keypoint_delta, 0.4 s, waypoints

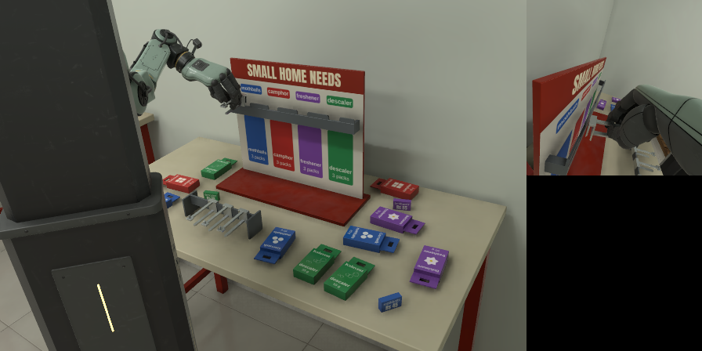R -129 471 1339, 41 91 5, 67 -27 -69, 0, tips 21 53 146, 31 63 149, 8 60 147, -14 51 67. Base. Camera 1522, -4 47 88, 100 9 0

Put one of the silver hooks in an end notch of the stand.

R497502515514496488512493487t501516493i497490496m499494497r500500500 B500500500
